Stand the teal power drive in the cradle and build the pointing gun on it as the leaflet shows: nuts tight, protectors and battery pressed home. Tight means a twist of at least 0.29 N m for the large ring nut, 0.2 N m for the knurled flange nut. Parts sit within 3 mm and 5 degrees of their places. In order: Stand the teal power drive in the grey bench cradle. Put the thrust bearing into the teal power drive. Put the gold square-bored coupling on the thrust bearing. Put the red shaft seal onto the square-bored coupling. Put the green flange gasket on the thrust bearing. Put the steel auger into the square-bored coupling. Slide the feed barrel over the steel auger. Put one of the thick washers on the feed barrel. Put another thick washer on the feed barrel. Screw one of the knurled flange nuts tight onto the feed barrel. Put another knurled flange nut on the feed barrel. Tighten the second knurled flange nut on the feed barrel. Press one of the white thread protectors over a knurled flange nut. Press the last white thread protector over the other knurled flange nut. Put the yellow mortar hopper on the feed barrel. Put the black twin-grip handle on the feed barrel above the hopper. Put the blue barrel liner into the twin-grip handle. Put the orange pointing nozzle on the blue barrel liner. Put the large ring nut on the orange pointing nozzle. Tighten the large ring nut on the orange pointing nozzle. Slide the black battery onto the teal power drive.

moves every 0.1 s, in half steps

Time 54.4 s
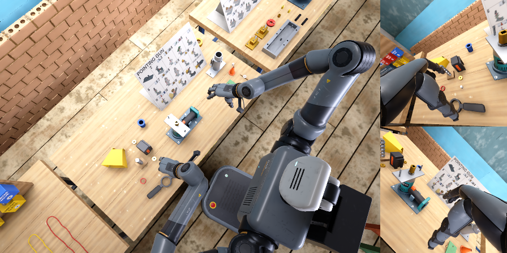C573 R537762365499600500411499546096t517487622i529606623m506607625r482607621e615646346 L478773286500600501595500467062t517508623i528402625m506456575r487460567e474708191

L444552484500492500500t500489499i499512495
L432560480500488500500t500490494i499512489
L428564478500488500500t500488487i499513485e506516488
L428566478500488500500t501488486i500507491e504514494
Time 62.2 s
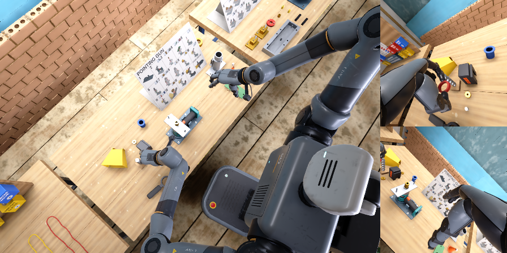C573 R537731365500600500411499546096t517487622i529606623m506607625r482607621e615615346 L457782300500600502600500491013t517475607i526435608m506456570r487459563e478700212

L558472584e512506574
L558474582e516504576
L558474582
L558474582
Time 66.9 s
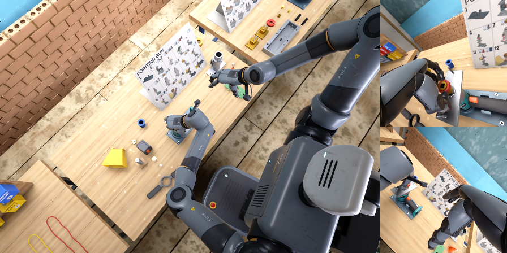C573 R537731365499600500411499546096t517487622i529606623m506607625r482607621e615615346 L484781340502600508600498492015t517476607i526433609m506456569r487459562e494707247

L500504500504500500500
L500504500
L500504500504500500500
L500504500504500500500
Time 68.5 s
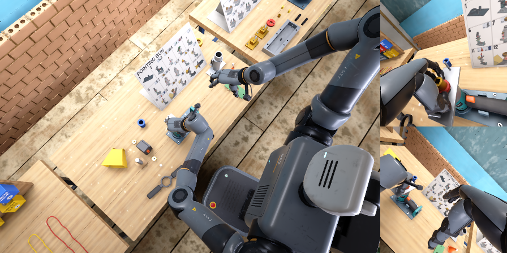C573 R537731364499600500411499546096t517487622i529606623m506607625r482607621e615615346 L484787340502599513600499492014t517476607i526433609m506456569r487459562e495709246

hold
Lt500499500i500502499
Lt500499500i500501500
Lt500501500i500499500
Lt500502500i500499500
Lt500503500i500498500
Lt500503500i500498500
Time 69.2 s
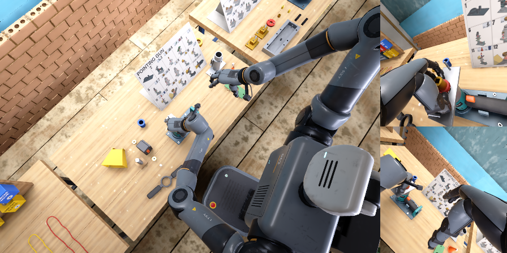C573 R537731364499600500411499546096t517487622i529606623m506607625r482607621e615615346 L484787340502599513600499492017t517477607i526431609m506456569r487459562e495709246

Lt500505500i500495500m500500501r500500501
Lt500503500m500500503r500501503
Lm500501504r500501504
Lm500501505
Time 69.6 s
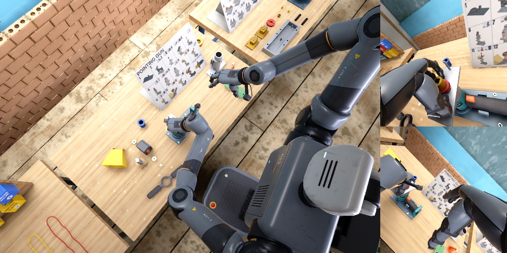C573 R537731364499600500411499546096t517487622i529606623m506607625r482607621e615615346 L484787340502599513600499492023t517481607i526426609m506457572r487460564e495709246

L500498500m500500504r500500502
L500490500m500499504
L500478500
L500466500m500499502
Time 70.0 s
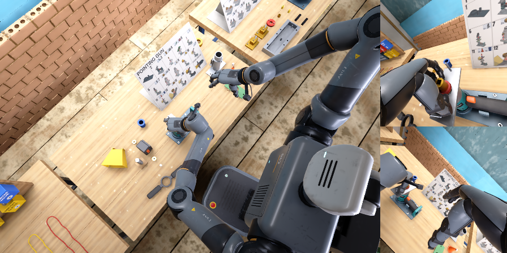C573 R537731365499600500411499546096t517487622i529606623m506607625r482607621e615615346 L484785340502599513600499492023t517481607i526426609m506456577r487460566e494708246

L500462500m500500499
L500468500m500500498
L500478500
L500488500
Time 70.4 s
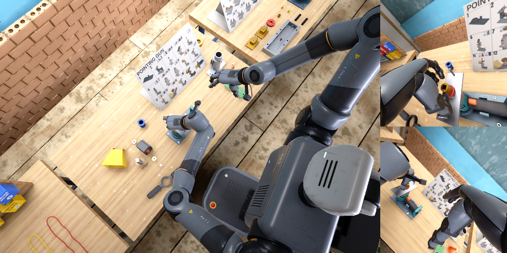C573 R537731365499600500411499546096t517487622i529606623m506607625r482607621e615615346 L484778340502599513600499492024t517481607i526426609m506456575r487460566e492706245

hold
hold
hold
Lt500501501i500499502
Lt500505508i500492510m500499511
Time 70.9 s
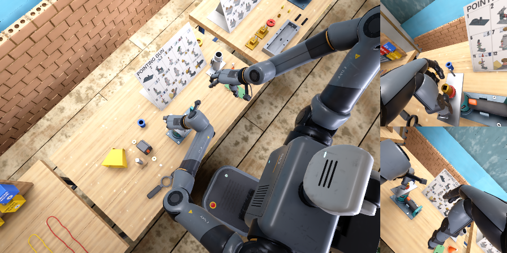C573 R537731365499600500411499546096t517487622i529606623m506607625r482607621e615615346 L484778340502599513600499492025t517482608i527425610m506456576r487460566e492706245

Lt500515515i501480515m500485534
Lt500526514i502475512m500463546
Lt500524506i502481504m500443535
Li501492500m500452515
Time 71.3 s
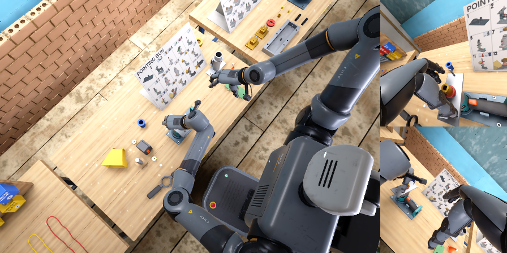C573 R537731365499600500411499546096t517487622i529606623m506607625r482607621e615615346 L484778340502599513600499492087t517508623i529398624m506411625r487460566e492706245

Lt500507499i501495499m500472502
Lm500489499
hold
hold
hold
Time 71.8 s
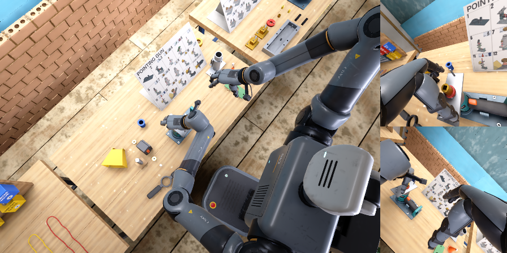C573 R537731365499600500411499546096t517487622i529606623m506607625r482607621e615615346 L484778340502599513600499492096t516513622i529394623m506393625r487460566e492706245

Le508516494
L502500500e522544486
Le536558482
Le544558484
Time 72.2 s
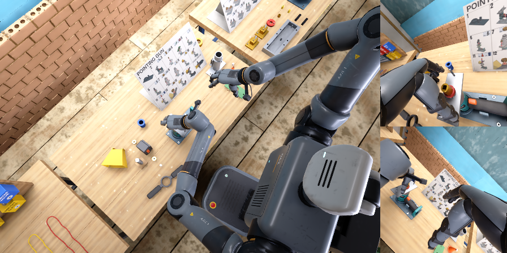C573 R537731365500600500411499546096t517487622i529606623m506607625r482607621e615615346 L484777340503599513600499491096t516513622i529394623m506393625r487460566e496714242

Le548554486
L502502500e552552490
Le556546494
R500498502500498500500 L500494498500500502500e546532496
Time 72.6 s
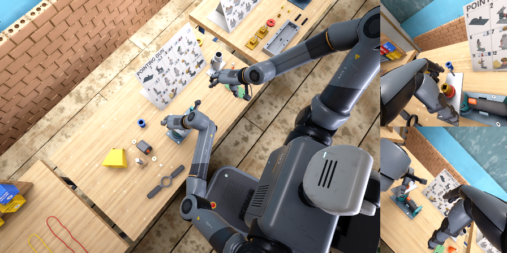C573 R537731365499600500411499546096t517487622i529606623m506607625r482607621e615615346 L484777340503599513600499492096t516513622i529394623m506393625r487460566e508725241

R498494510500494500500 L500480494e520514494
R496488520500488500500 L496466482500504502500e492506480
R496480530500482500500 L488458460498508500500
R494476538500476500500 L484454436498510500500
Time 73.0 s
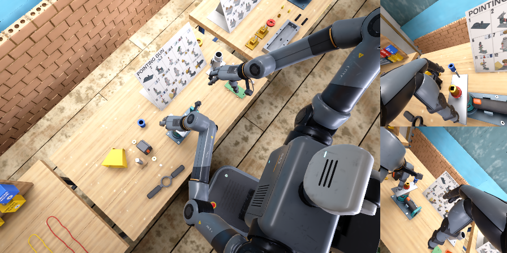C573 R536728369500600500407499538096t517487622i529606623m506607625r482607621e620617348 L483771336502599512599499489096t516513622i529394623m506393625r487460566e508728235

R492472544500472500500 L478454418498514500500
R494474542500474500500 L476458408496516500500
R496478536502478500500 L474458406496516500500e468500406
R496484528502482500500 L474458406496516500500e470494404
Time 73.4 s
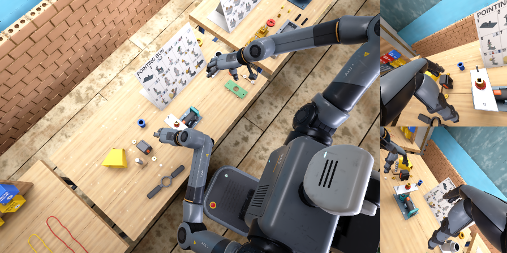C573 R535723378499600501402499519096t517487622i529606623m506607625r482607621e628625352 L478761316502599511597500478096t516513622i529394623m506393625r487460566e502730216

R496488518500488500500 L474458406496516500500e480488404
R498492510500494500500 L474458406496516500500e486484404
L474458406496516500500e490478404
L476460406496516500500e494472404
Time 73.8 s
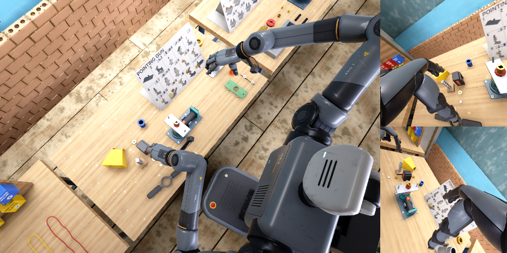C573 R534721380499600501401499513096t517487622i529606623m506607625r482607621e629627353 L472752296503600508594500466096t516513622i529394623m506393625r487460566e499726194

L476458406496516500500
L474458406496516500500
L474458406498516500500
L474458406498516500500
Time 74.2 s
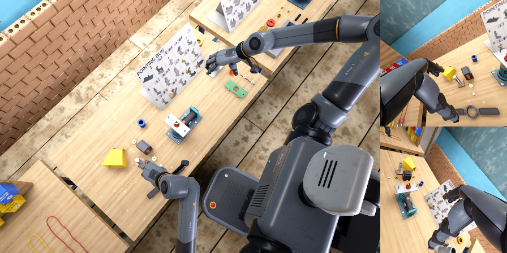C573 R534721380499600501401499513096t517487622i529606623m506607625r482607621e629627353 L467742275503600506589500454096t516513622i529394623m506393625r487460566e501718173

L472458406498516500500
L472458406498514502500
L474456406496514502500e548452424
L476456412496516502500e568518464
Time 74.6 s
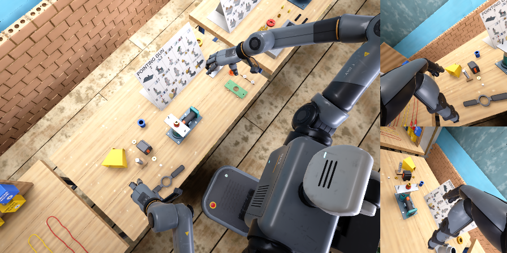C573 R534721380499600501401499513096t517487622i529606623m506607625r482607621e629627353 L461733254502600505583501444096t516513622i529394623m506393625r487460566e509706154

L476460414498514502500e582582508
L476464414498512502500e568574516
L476464410496514502500e544524498
L474460408496516500500e528496484
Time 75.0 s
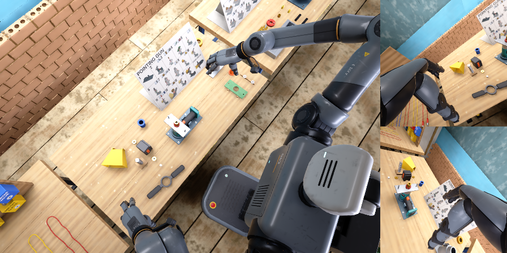C573 R534721380499600501401499513096t517487622i529606623m506607625r482607621e629627353 L456724235500600503576502435096t517513622i529394623m506393625r487460566e524717154

L474462412496514500500
L478468422496512502500
L482484438498510502500
L488500458498506500500
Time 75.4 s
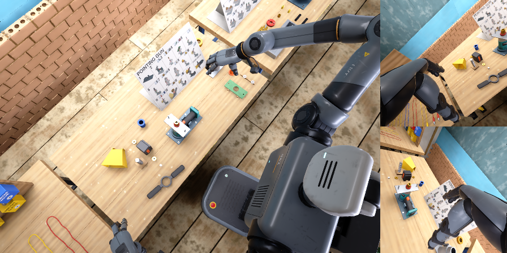C573 R534721380499600501401499513096t517487622i529606623m506607625r482607621e629627353 L452718217499600502569502427096t517513622i529394623m506393625r487460566e528716151

L494514478
L498520490
L500514496500500500500
hold
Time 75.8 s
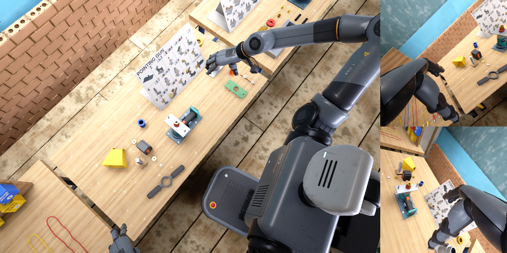C573 R534721380499600501401499513096t517487622i529606623m506607625r482607621e629627353 L451721214499600501568501427096t517513622i529394623m506393625r487460566e531716151

hold
hold
hold
B498500497
B494500489
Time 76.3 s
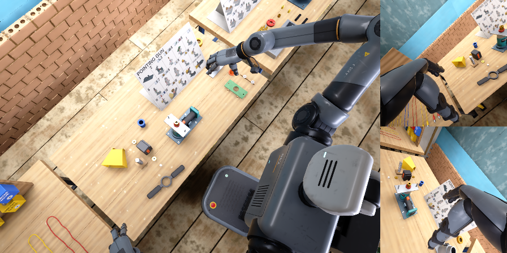C573 R535722380500600501401500514096t517487622i529606623m506607625r482607621e629627353 L451721215499600501568501426096t517513622i529394623m506393625r487460566e531716150

B487500477
R506498500 L504498500 B480501464
B474501453
L506496500 B469502444
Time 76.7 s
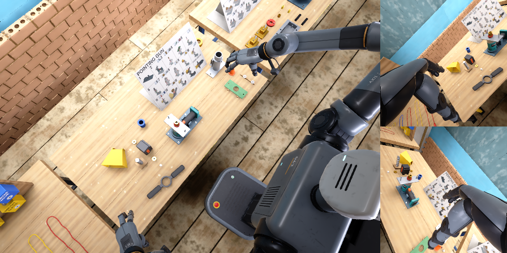C573 R559721381500600501403500525096t517487622i529606623m506607625r482607621e647627344 L456721226500600501559501419096t517513622i529394623m506393625r487460566e528716153

R506498498 L504498500500502500500 B464502437
B460503431
L500500498 B458503428
B457503425
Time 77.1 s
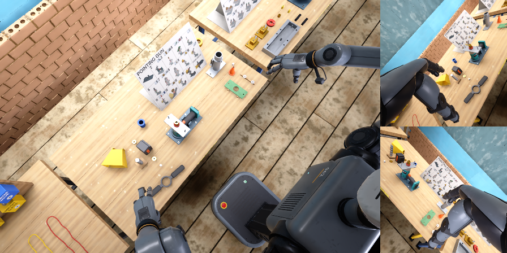C573 R604721374500600501411499545096t517487622i529606623m506607625r482607621e680627321 L470721246500600501539501408096t517513622i529394623m506393625r487460566e524716158

B456503425
B457503426
B459503429
B462503435
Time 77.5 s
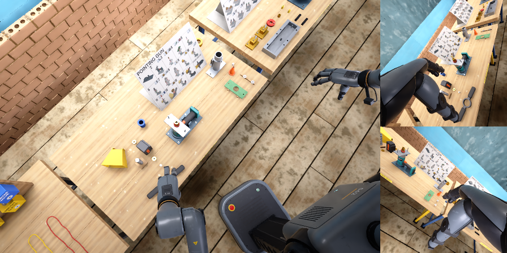C573 R648721357500600501423499564096t517487622i529606623m506607625r482607621e710627288 L488721262500600501517501402096t517513622i529394623m506393625r487460566e521716165

B465502442
B471502451
B477501461
L496502502 B483501471
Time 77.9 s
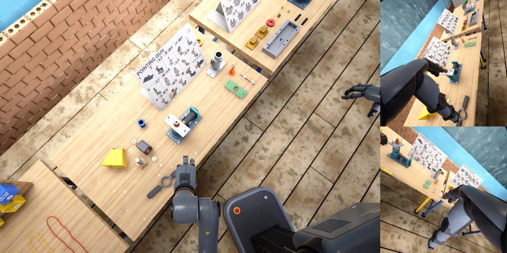C573 R673721341500600501433499574096t517487622i529606623m506607625r482607621e726627261 L502721270500600501503501400096t517513622i529394623m506393625r487460566e520716170

R494502506 L496502502 B489501483
L496502502500498500500 B497500493
B506500499
B515500500
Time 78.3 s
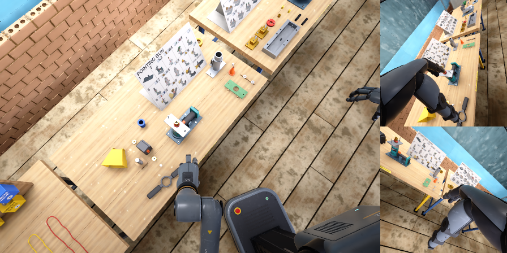C573 R675721340500600501434499576096t517487622i529606623m506607625r482607621e728627257 L502721271500600502502502400096t517513622i529394623m506393625r487460566e520716171

B524500498
B534500497
R498502506 B542500496
B549500497
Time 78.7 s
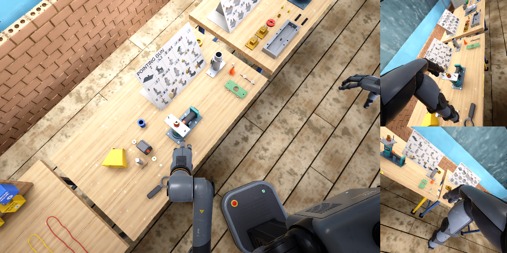C573 R669721355500600501435499576096t517487622i529606623m506607625r482607621e723627270 L496721286500600502502502400096t517513622i529394623m506393625r487460566e515716184

L498502504 B555500498
B561500498
B565500499
B567500499
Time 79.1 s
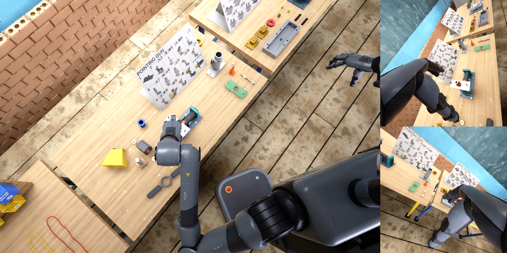C573 R659721380500600501435499576096t517487622i529606623m506607625r482607621e713627294 L487721312500600501502501400096t517513622i529394623m506393625r487460566e505716208

B568500500
B567500500
B566500500
B563500500
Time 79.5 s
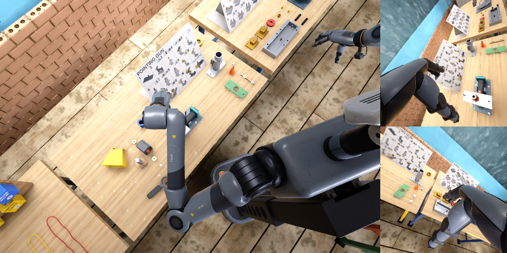C573 R649721408500600501435499576096t517487622i529606623m506607625r482607621e702627321 L476721340500600501502501400096t517513622i529394623m506393625r487460566e494716236

B558500500
B551500500
B545500500
B537500500
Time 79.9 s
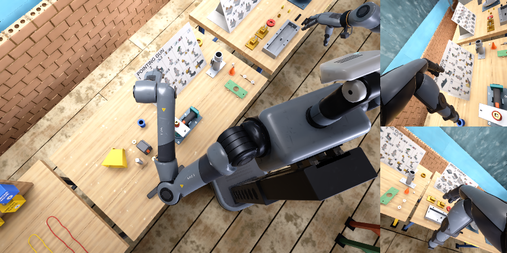C573 R641722429500600501435500576096t517487622i529606623m506607625r482607621e694627343 L468721361500600501502501400096t517513622i529394623m506393625r487460566e486716258

B528500500
B519500500
B509500500
B502500506
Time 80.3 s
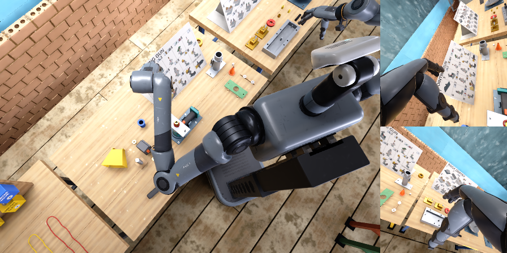C573 R638722435500600501435500576096t517487622i529606623m506607625r482607621e691627351 L465721368500600501502501400096t517513622i529394623m506393625r487460566e482716266

B499500518
R500498496 B499500534
L498500498 B500500548
R494500504 L494502500 B500500559
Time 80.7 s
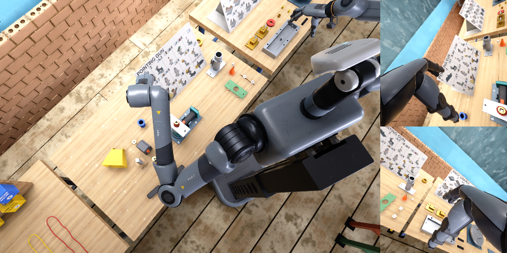C573 R624721439500600501427499569096t517487622i529606623m506607625r482607621e686627359 L460721353500600501512501401096t517513622i529394623m506393625r487460566e486716257

R494500504 B500500567
B500500572
R500498496500498500500 L502500496 B500500573
B500500571
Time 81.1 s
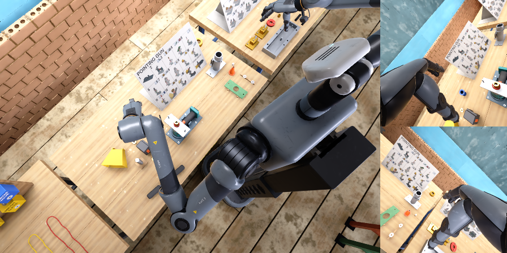C573 R593721443500600501414499551096t517487622i529606623m506607625r482607621e672627379 L451721323500600501533501406096t517513622i529394623m506393625r487460566e497716236

B500500567
B500500559
B500500549
R504500500 B500500536
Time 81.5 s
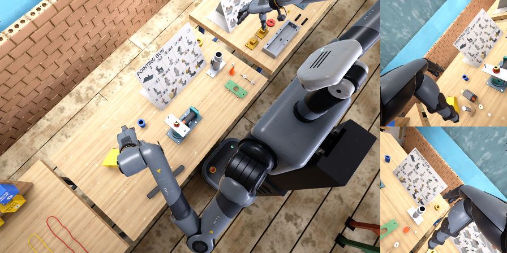C573 R568721441500600501406500535096t517487622i529606623m506607625r482607621e656627392 L449721299500600501549501413096t517513622i529394623m506393625r487460566e511716220

L502498502 B499500521
R504500500
R504500502500502500500 L502498504
hold
